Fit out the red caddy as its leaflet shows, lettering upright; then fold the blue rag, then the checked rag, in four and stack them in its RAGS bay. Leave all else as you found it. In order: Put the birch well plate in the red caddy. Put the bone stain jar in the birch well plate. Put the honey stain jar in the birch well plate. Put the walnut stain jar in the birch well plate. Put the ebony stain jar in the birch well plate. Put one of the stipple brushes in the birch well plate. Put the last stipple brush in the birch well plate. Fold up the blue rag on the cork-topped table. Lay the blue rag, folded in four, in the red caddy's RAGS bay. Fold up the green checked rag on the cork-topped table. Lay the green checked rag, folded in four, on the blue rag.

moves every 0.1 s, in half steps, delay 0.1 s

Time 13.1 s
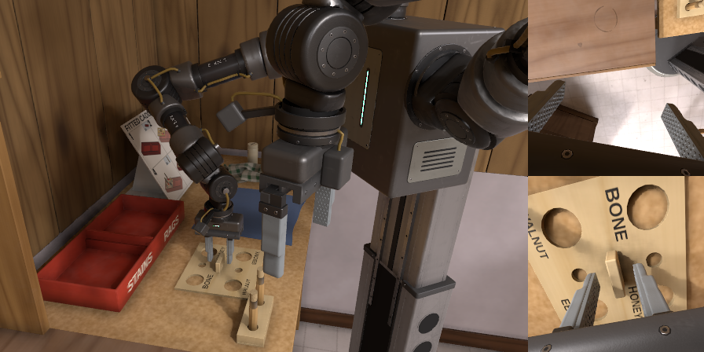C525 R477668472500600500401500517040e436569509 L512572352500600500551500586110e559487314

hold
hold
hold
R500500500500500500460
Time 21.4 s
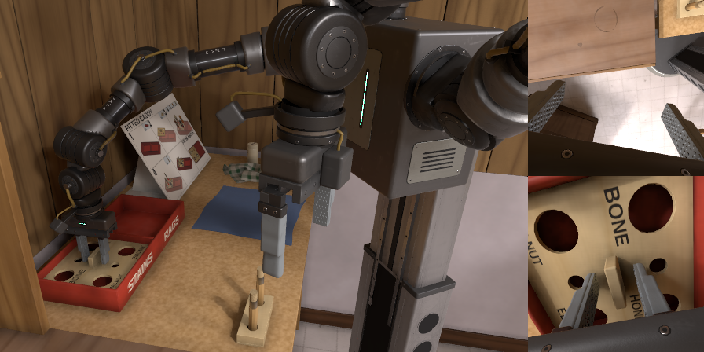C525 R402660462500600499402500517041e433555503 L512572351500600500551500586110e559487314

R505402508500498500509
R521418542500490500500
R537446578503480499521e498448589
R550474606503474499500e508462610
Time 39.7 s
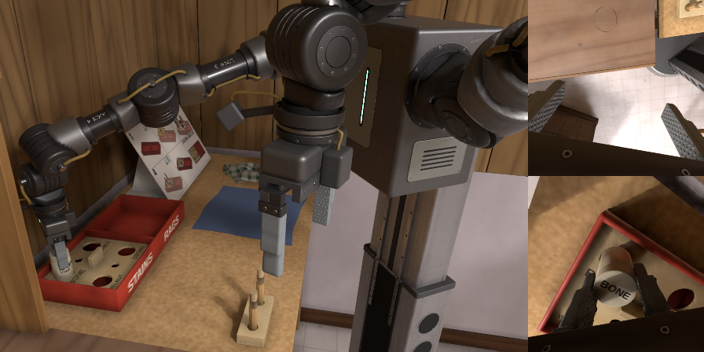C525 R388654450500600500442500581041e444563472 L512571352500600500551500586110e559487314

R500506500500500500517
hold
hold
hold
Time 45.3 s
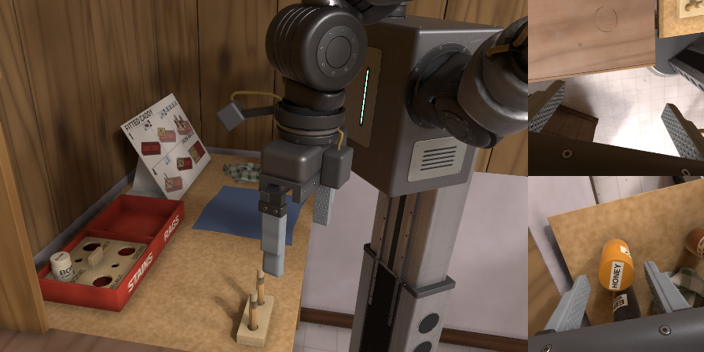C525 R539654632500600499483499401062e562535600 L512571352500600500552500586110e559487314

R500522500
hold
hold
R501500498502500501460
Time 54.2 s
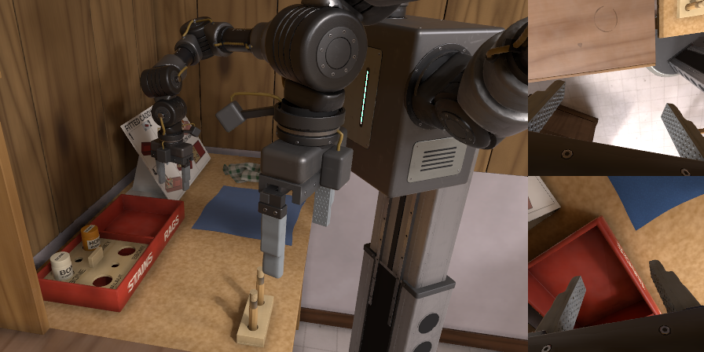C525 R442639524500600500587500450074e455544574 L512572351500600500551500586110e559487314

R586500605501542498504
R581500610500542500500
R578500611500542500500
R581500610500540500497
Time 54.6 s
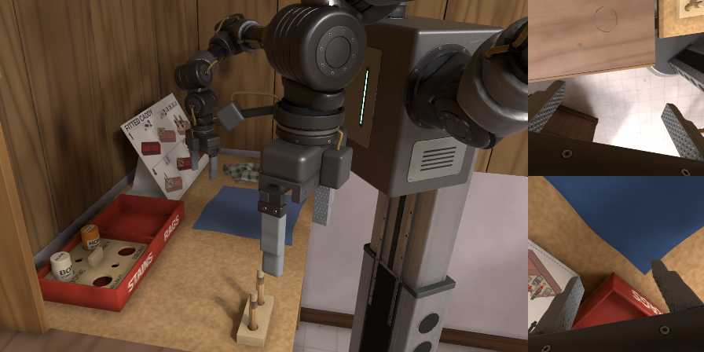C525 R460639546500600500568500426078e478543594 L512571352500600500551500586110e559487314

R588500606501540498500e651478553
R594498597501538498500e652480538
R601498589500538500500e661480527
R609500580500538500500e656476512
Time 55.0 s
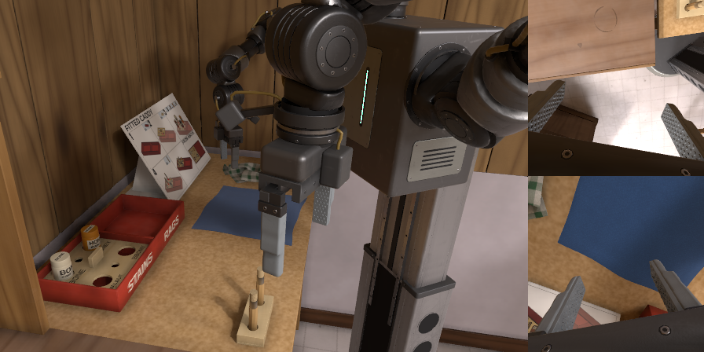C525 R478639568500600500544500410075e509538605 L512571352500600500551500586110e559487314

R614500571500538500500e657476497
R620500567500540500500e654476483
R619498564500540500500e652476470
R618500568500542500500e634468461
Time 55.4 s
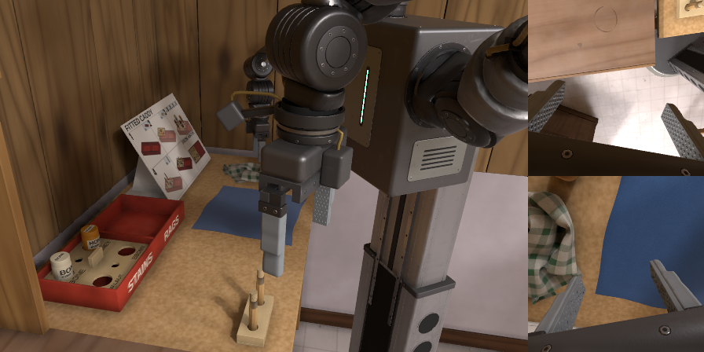C525 R502639582500600500517500402075e542533606 L512572352500600500551500586110e559487314

R614502571500542500500e593440463
R596512568502538501500e541436475
R575524561503532499500e511454489
R545538538500520500500e489488502
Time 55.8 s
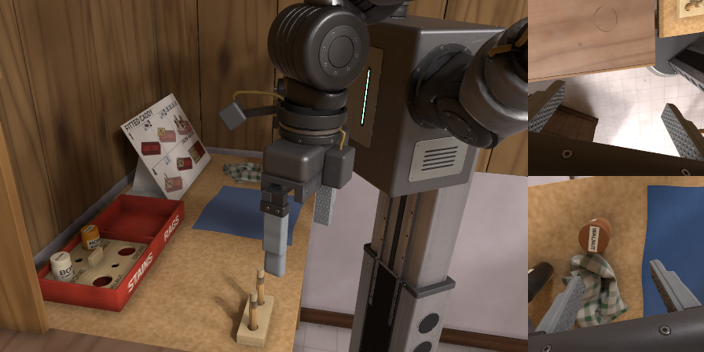C525 R524640596500600500489500401075e562523599 L512571351500600500551500586110e559487314

R525542520500508500500e486512508
R508528507
R501510503
hold
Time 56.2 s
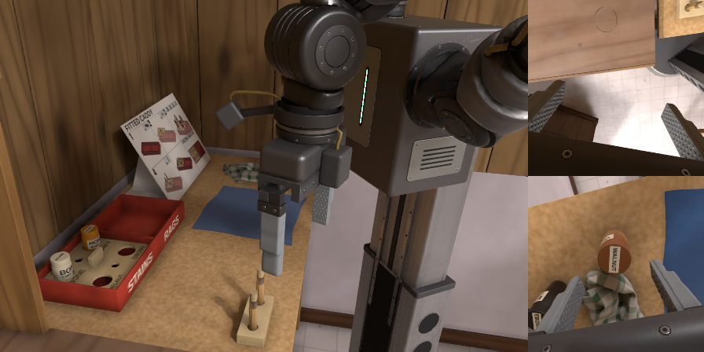C525 R528647601500600500483500401075e560523599 L512571352500600500551500586110e559487314

hold
hold
hold
R507510498500500500489
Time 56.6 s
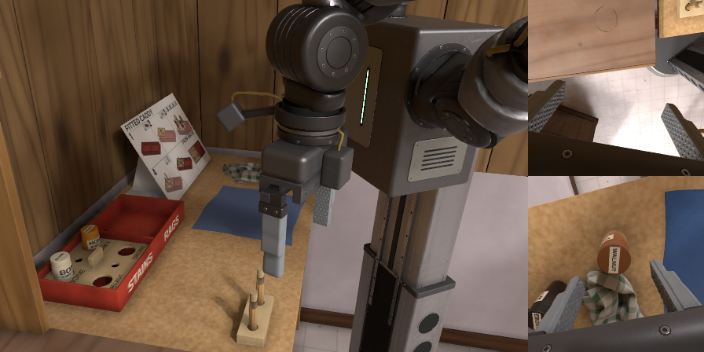C525 R528647600500600500483500401075e560524599 L512572351500600500552500586110e559487314

R513520499500500500487
R513534499
R511542500
R504544500
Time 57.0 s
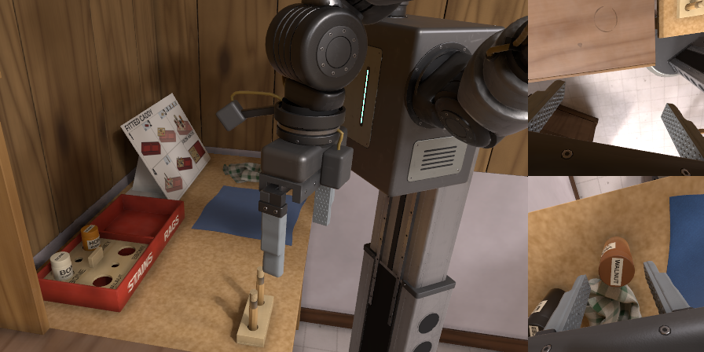C525 R531652600500600500483500401062e561527600 L512571352500600500552500586110e559487314

R500538500
R498522499
R500508500
hold
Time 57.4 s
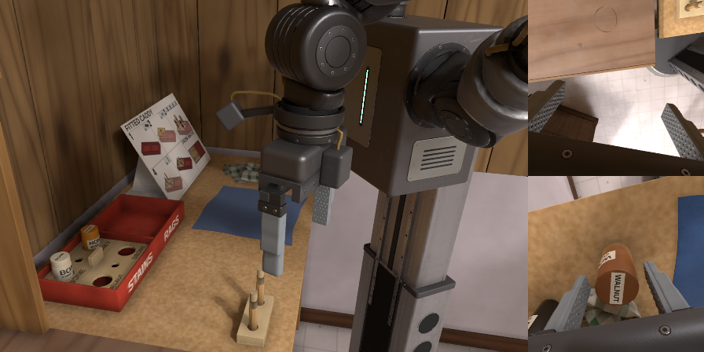C525 R531659600500600500483500401062e561534600 L512571352500600500551500586110e559487314

hold
R501500498500500500460
R500500500500500500460
R500500500500500500460
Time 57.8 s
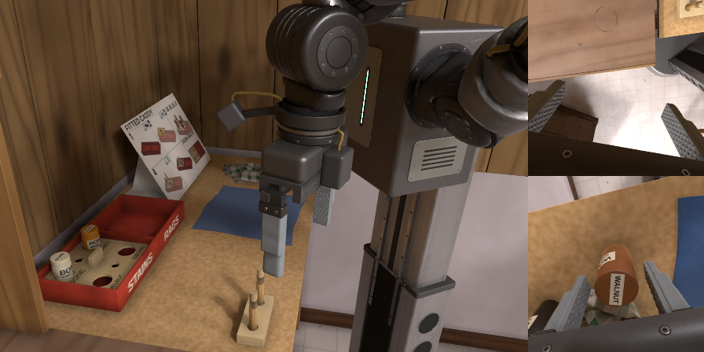C525 R531659600500600500483500401061e561534600 L512571352500600500551500586110e559487314

R500500500500500500460
R500500500500500500460
hold
hold
hold
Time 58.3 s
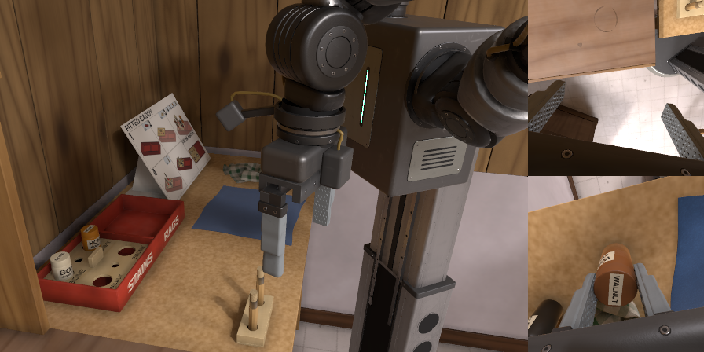C525 R531659600500600500483500401041e561534600 L512571352500600500551500586110e559487314

R500470500e506474496
R502438501e510444491
R502408501e510416485
R498396495500502500500e491396484
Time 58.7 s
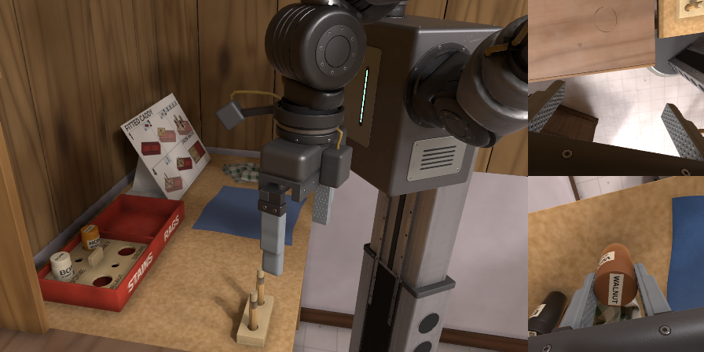C525 R531651600500600500483500401041e562529600 L512571352500600500551500586110e559487314

R472404477500508500500e460400491
R444426455500514500500
R414462440500522500500
R394488430498528499500
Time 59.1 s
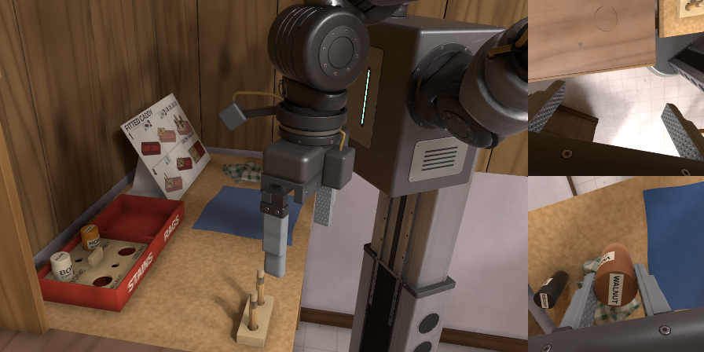C525 R524633594500600501476501403041e556510598 L512571351500600500551500586110e559487314

R381500430498528499500
R377502434500526500500e374534527
R377500436500526500500e382544519
R377500434499526502500
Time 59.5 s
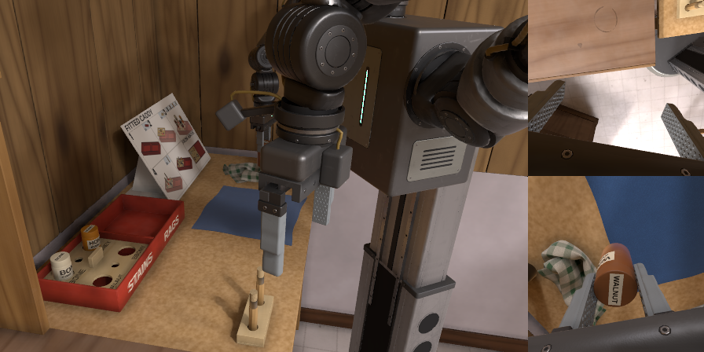C525 R500633580501600500458500409041e533513603 L512571352500600500552500586110e559487314

R387500425500524500500
R395500415502522501500
R401500405502520501500
R406500398500518500500
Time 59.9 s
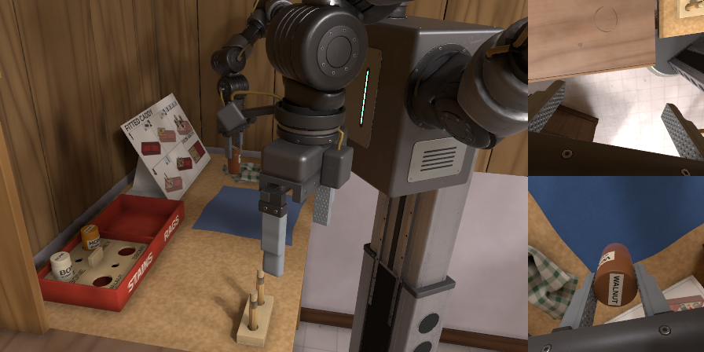C525 R476632564500600500443500418041e508524604 L512571352500600500551500586110e559487314

R415500391500518500500
R426500384500520500500
R440500377499522502500e374576427
R453500371499524502500e371556406
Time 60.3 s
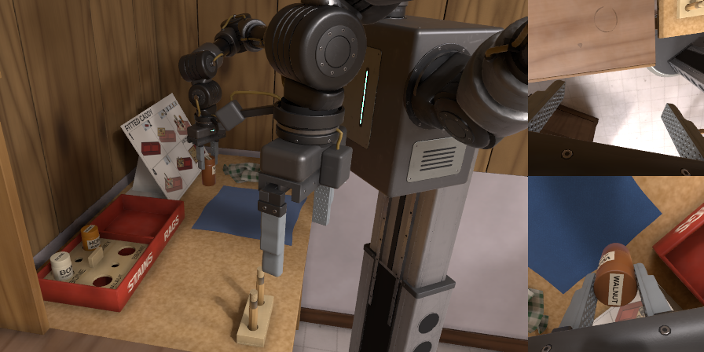C525 R460633541501600500433500426041e482542596 L512571352500600500552500586110e559487314

R460498367502524501500e368534390
R467500366501524498500e374508375
R468498364500526500500e384484366
R465498365500528500500e397464359
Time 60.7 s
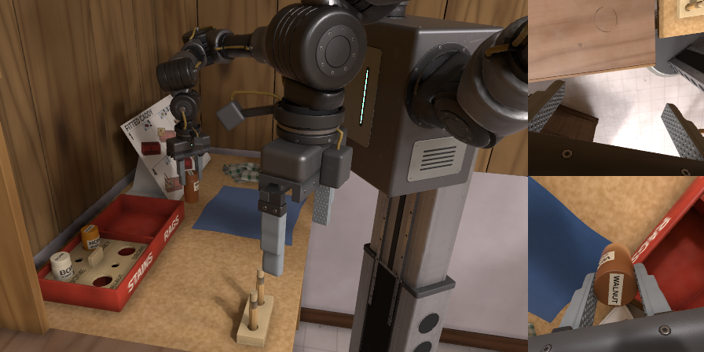C525 R451633514501600500421501439041e456550574 L512571352500600500551500586110e559487314

R460498369500530500500e413448356
R449498374500530500500e433446361
R436498380499530502500e451462370
R424498384499528502500e465482382
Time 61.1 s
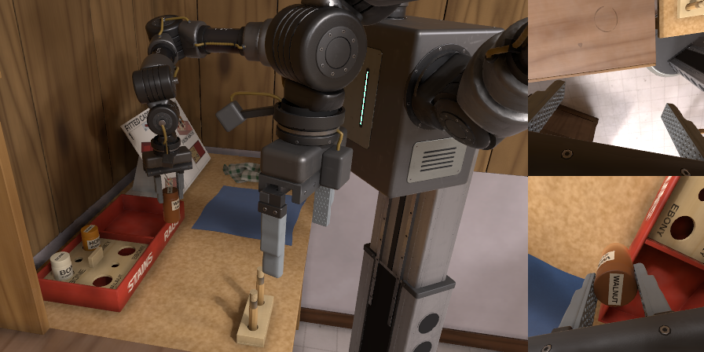C525 R442633487501600501410501457041e437541545 L512571351500600500551500586110e559487314

R418500390497526501500e478494395
R415500391497526501500
R415498391499526502500
R420504395500526500500
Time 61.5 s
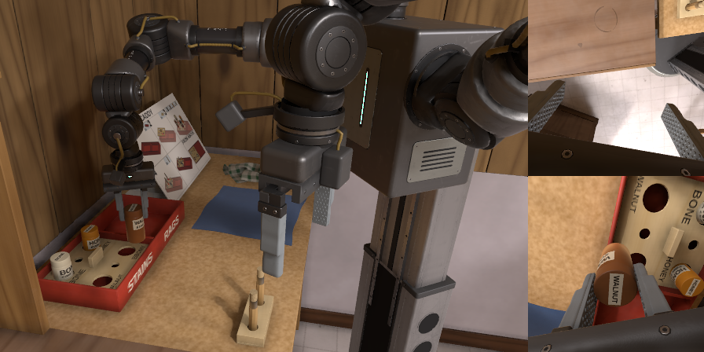C525 R425633464500600500403501475041e432539521 L512571352500600500551500586110e559487314

R433528411500522500500
R448552433499516502500
R472562466499508502500
R488556491
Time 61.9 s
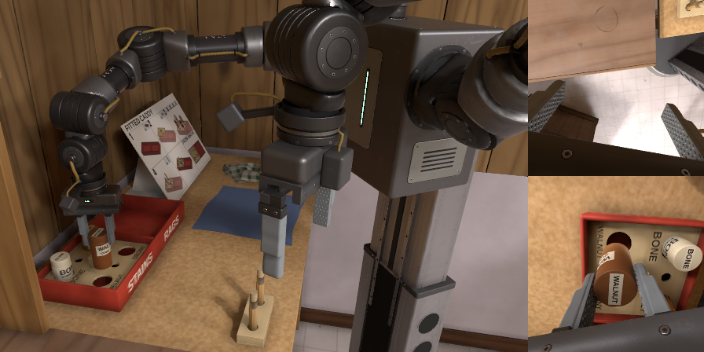C525 R412640446501600501401501489041e432544499 L512572351500600500551500586110e559487314

R499534504
hold
hold
hold
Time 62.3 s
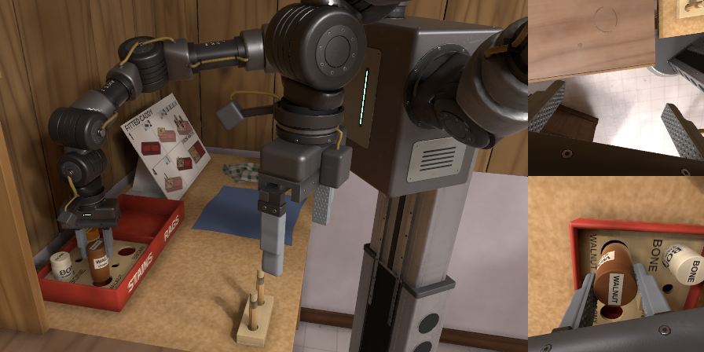C525 R411645446500600500401500489041e433549496 L512571352500600500552500586110e559487314

L501500498
R502502501
R502504501
R502506501
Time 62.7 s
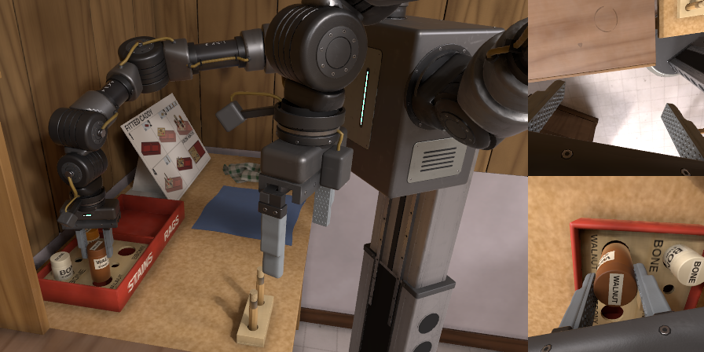C525 R411646446500600500401500489041e433549496 L512571351500600500551500586110e559487314

R500508500
R500514500
R500518500499502502500
R500516500
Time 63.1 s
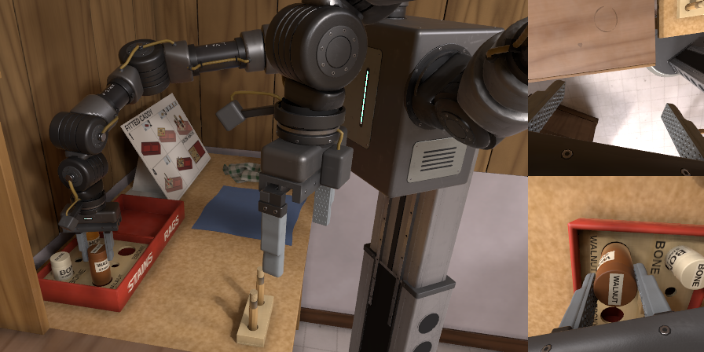C525 R411648446500600500401500489041e434551495 L512571351500600500551500586110e559487314

hold
hold
R502498501
hold
R500502500
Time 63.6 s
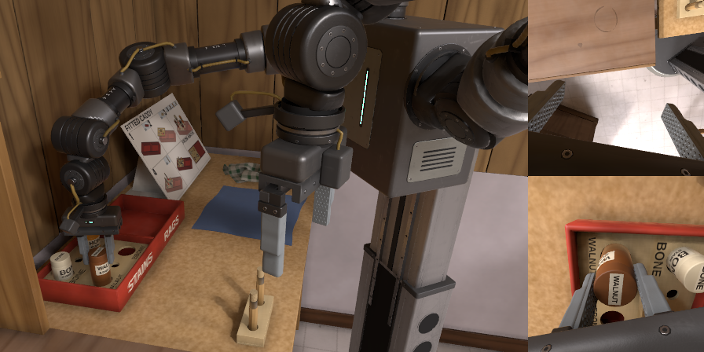C525 R411650446499600500401499490041e434552496 L512571352500600500551500586110e559487314

R500514500
R502526501
R502530501
R500528500
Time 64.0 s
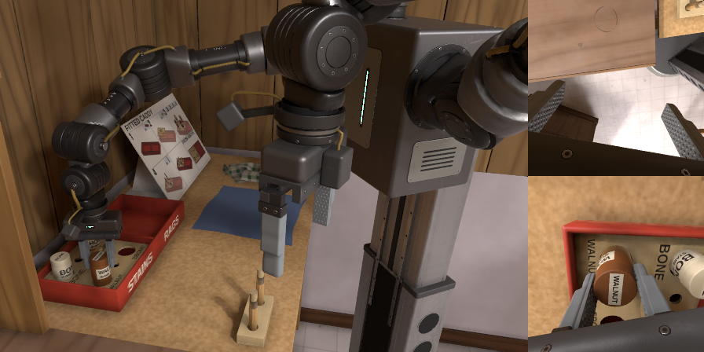C525 R412653446500600500401500490041e434554495 L512571352500600500551500586110e559487314

R500518500
R500506500500498500517
R500500500
R500500500500500500500
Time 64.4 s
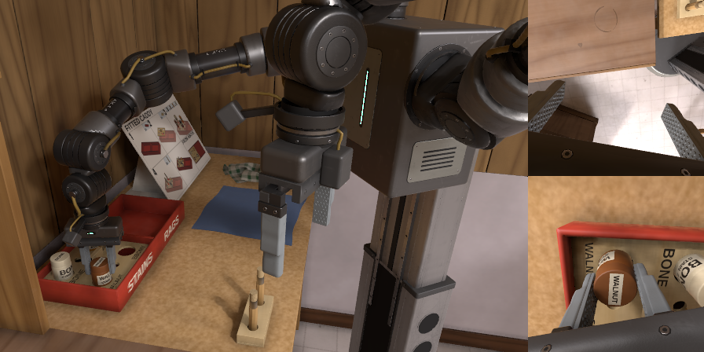C525 R411657446500600500401500489048e435557494 L512571352500600500551500586110e559487314

hold
R500494500e499490497
R500470500e495472507
R501440503
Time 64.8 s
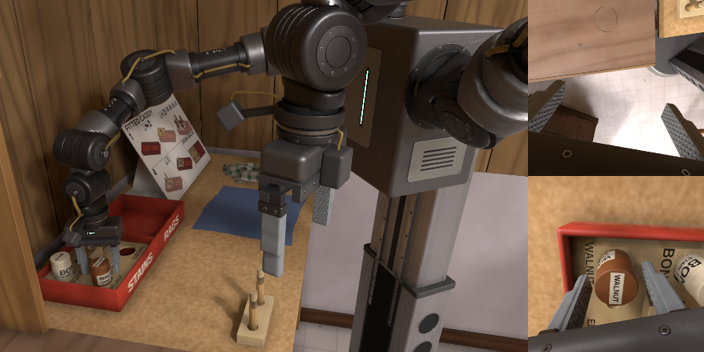C525 R411656446500600500401500489058e435556494 L512571352500600500552500586110e559487314

R508420514500498500500
R517414530500494500504
R537442567501488498500
R555476602501480498504
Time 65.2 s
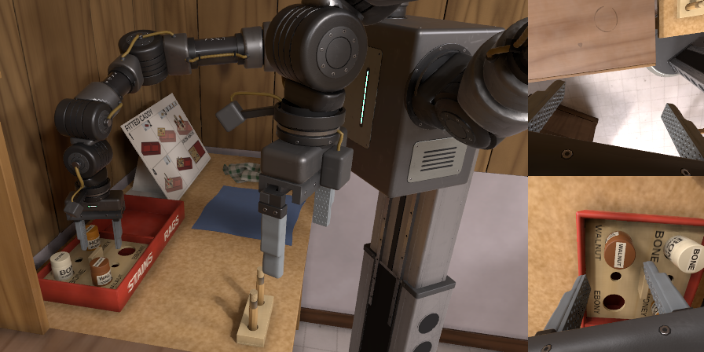C525 R414640450499600500401499487062e432546501 L512571351500600500551500586110e559487314

R565498621501476498500e503486629
R568502626501476498503e511488628
R572502626501476498500e519490625
R571498623501476498503
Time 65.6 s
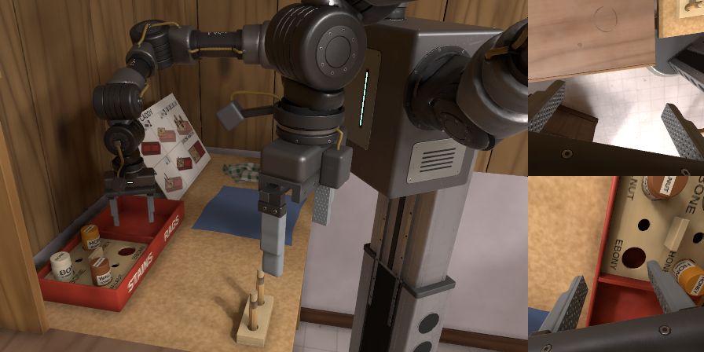C525 R427639475499600500404499471069e432543525 L512571352500600500551500586110e559487314

R572502626501476498500
R567498622501476498503
R567502624501476498500
R566502625501476498500
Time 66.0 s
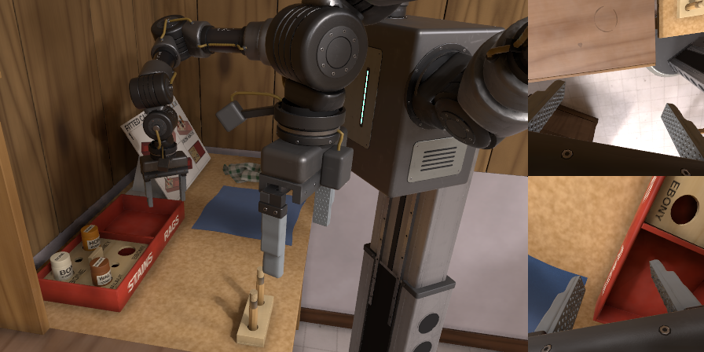C525 R441638500500600500411500455075e440542551 L512571351500600500551500586110e559487314

R563500628500476500500
R554498627500476500500
R551500631500476500500
R549500632501476498500
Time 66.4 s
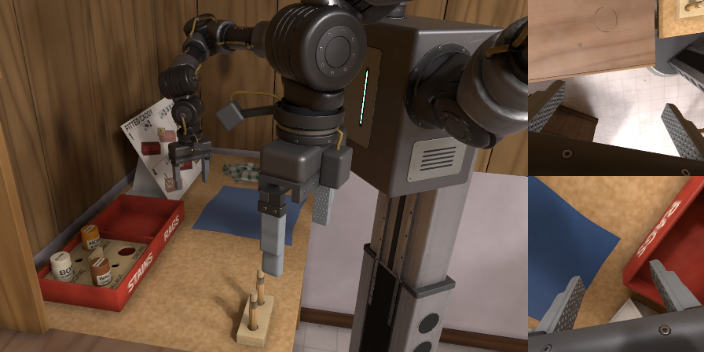C525 R453639526500600500420500440075e457542577 L512571352500600500551500586110e559487314

R554500629501476498500
R562500624500476500500
R573500619502478501500e663502568
R580500616502478501500e672506554
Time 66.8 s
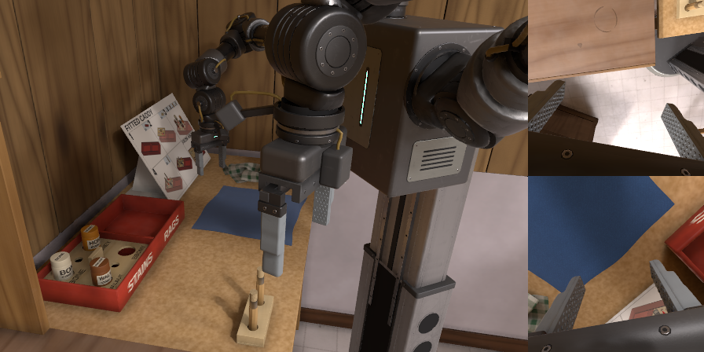C525 R465639553500600499431500427075e487542598 L512571352500600500551500586110e559487314

R582500610500476500500
R584500613500476500500
R581498614502476501500e656488506
R578500615502476501500e640488493
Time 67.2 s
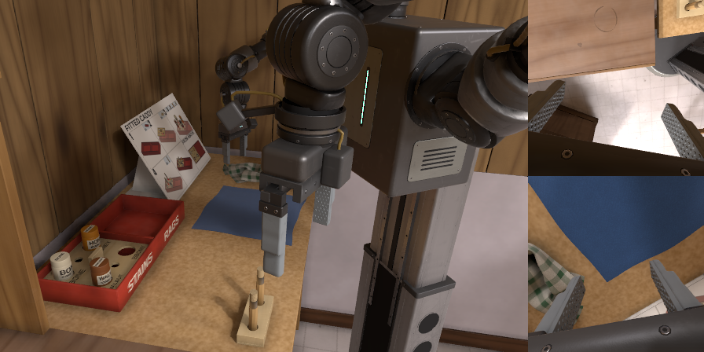C525 R482639576500600499444500417075e522542607 L512571352500600500551500586110e559487314

R575500618500474500500e619484485
R573500619500474500500e594482484
R570498620502476501500e575484481
R566500619502476501500e551482485
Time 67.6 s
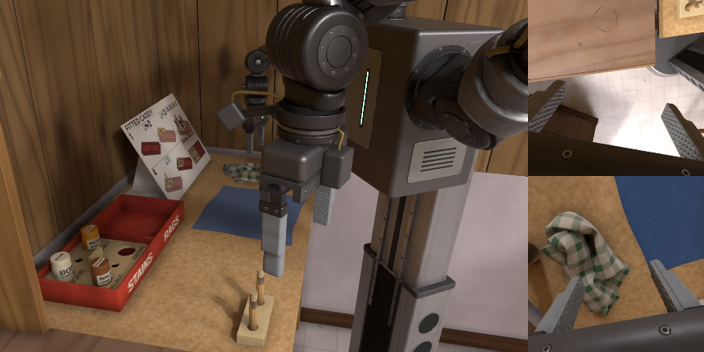C525 R498638601500600499460499408075e548539604 L512571352500600500551500586110e559487314

R567502622501476498500e533480491
R565502621500476500500e517488494
R560512608502476501500
R550526589502480501500
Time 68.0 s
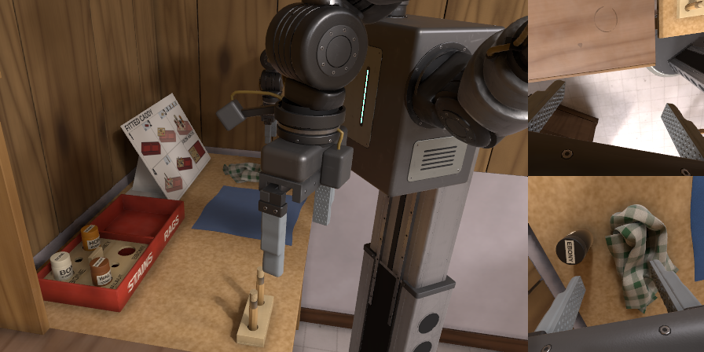C525 R511639626500600499476499403075e556535602 L512571352500600500552500586110e559487314

R531536559502488501500
R513542528
R503530508
hold
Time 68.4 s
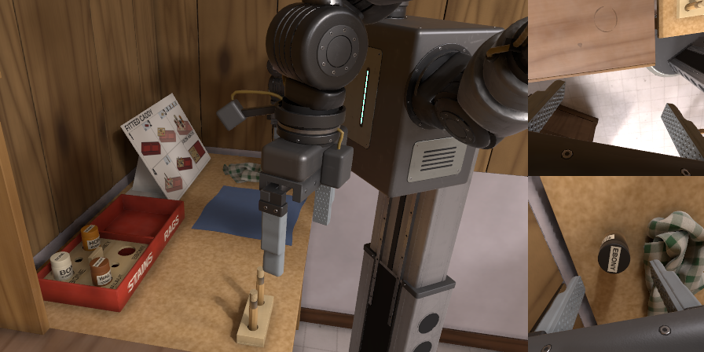C525 R517646636500600500483499401075e554539603 L512571352500600500551500586110e559487314

hold
hold
hold
R506510500500500500489
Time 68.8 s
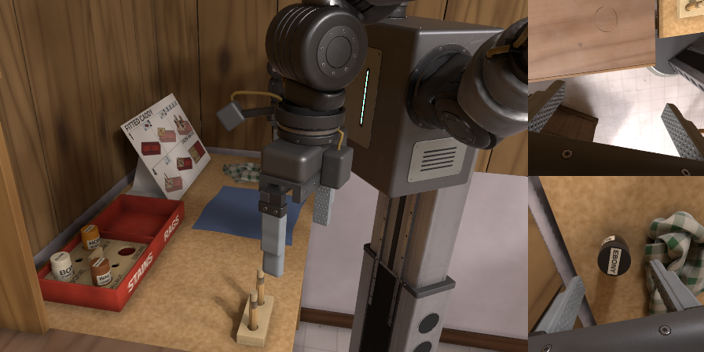C525 R517647636500600500483500401075e553540603 L512571351500600500551500586110e559487314

R511520500500500500488
R511534500
R509542499
R504544500e493540502
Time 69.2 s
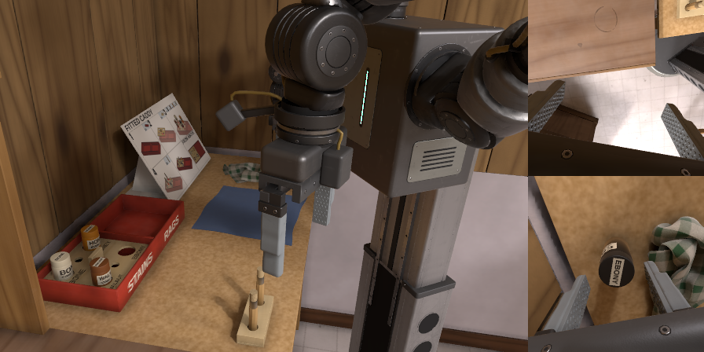C525 R519652636500600500483500402063e553542603 L512571352500600500552500586110e559487314

R503538499
R500524500
hold
hold
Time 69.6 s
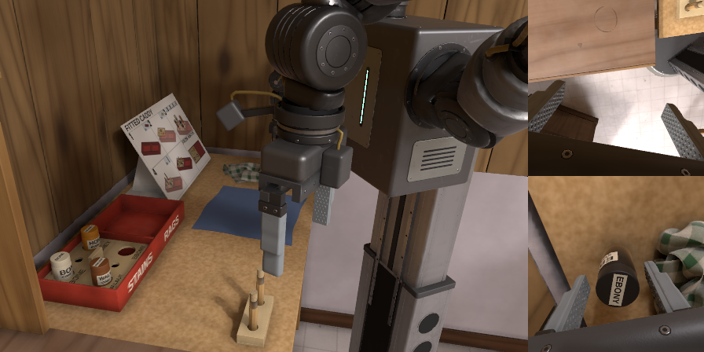C525 R520659636500600500483500401063e552548603 L512571352500600500551500586110e559487314

hold
R501498498500500500460
R500500500500500500460
R500500500500500500460
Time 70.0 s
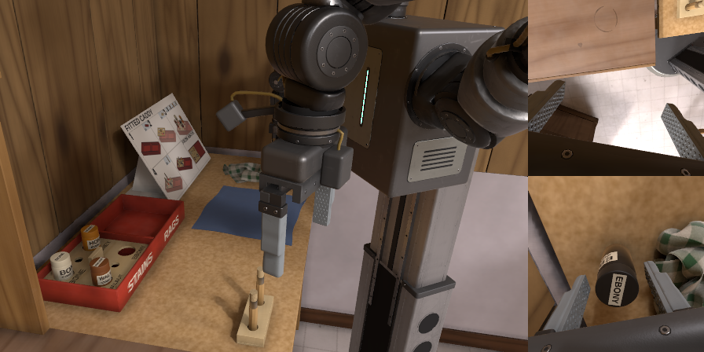C525 R520659636500600500483500401063e552548603 L512571352500600500551500586110e559487314

hold
R500500500500500500460
R500500500500500500490
R500500500500500500490
R500500500500500500490
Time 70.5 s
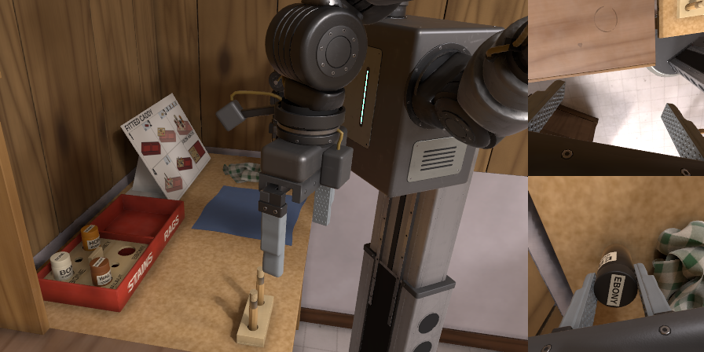C525 R520659636500600500483500401041e552548603 L512571352500600500551500586110e559487314

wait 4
R500470500
R500438500
R503408499
R498396493e522428493 Le500500500
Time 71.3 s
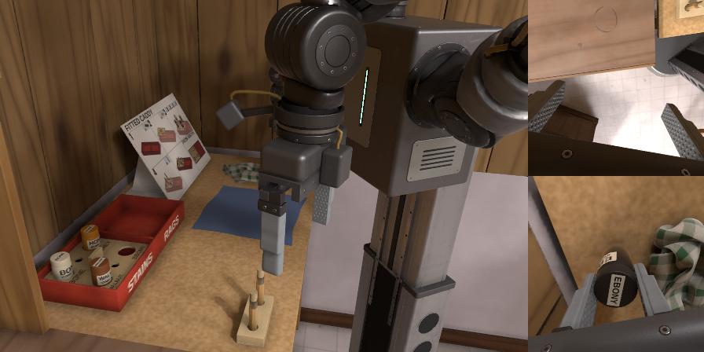C525 R520651636500600500483500401041e554543603 L512571352500600500551500586110e559487314

R482404470500506500500e521442491
R461428438500512500500
R442460410498518499500
R430486392498522499500
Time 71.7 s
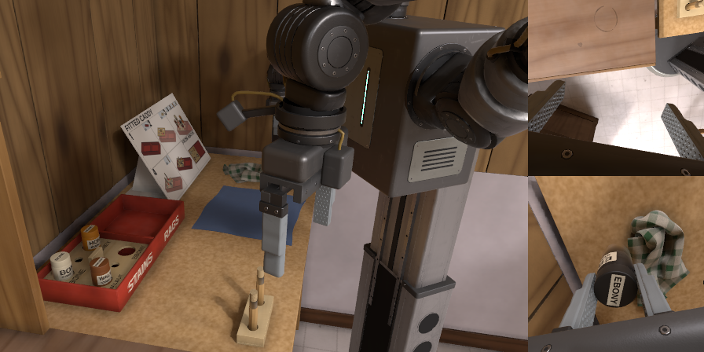C525 R515633628500600501477501403041e558531601 L512571352500600500551500586110e559487314

R424500384498524499500e472516511
R422502383500526500500e456522515
R425500382500526500500e440526518
R425500382500526500500
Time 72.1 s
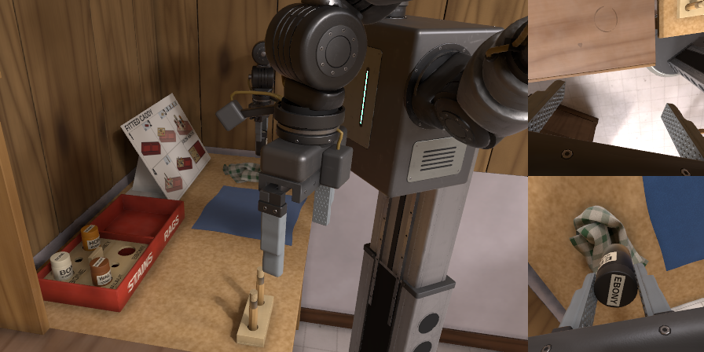C525 R499632604500600501460501408041e553533603 L512571352500600500551500586110e559487314

R424500384497524501500
R424500384497524501500
R422498385500526500500e360500507
R422500383500526500500
